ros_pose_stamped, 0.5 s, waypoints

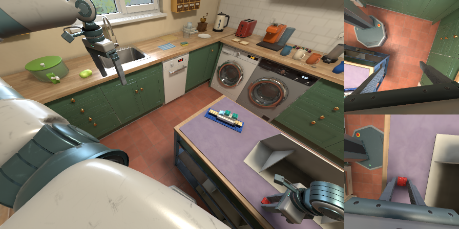R 350 -318 886, 0 0 -100, 92 -40 0, 41. L 400 543 1204, 0 0 -100, 0 100 0, 128. Base. Camera 119 40 1529, 54 32 -78, 51 -86 0
right_pose: {position: {x: 0.3496, y: -0.3176, z: 0.8857}, orientation: {x: -0.837, y: -0.547, z: 0.001, w: 0.001}}
right_gripper: {position: 0.0414}
left_pose: {position: {x: 0.3997, y: 0.5429, z: 1.2041}, orientation: {x: 0.001, y: -1.000, z: 0.001, w: 0.001}}
left_gripper: {position: 0.1280}
base: {forward: 0.0000, left: 0.0000, turn_left: 0.000}

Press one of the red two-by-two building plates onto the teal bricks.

right_pose: {position: {x: 0.3498, y: -0.3165, z: 0.8825}, orientation: {x: -0.836, y: -0.548, z: 0.001, w: 0.001}}
left_pose: {position: {x: 0.3996, y: 0.5427, z: 1.2043}, orientation: {x: 0.001, y: -1.000, z: 0.001, w: 0.001}}
base: {forward: 0.0000, left: -0.0001, turn_left: 0.000}
